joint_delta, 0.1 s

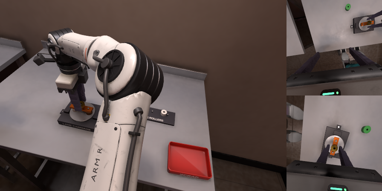R joints 122 0 -124 73 -47 73 138, 495 8 971, 0 0 -100, 99 13 0, 39. L joints -21 135 47 101 134 -96 40, 381 269 1147, 0 0 -100, 0 -100 0, 128. Torso joints 324. Base. Camera 126 -269 1470, 69 7 -72, 21 -97 10

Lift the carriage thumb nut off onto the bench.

R510493483499520491610481 B500500500
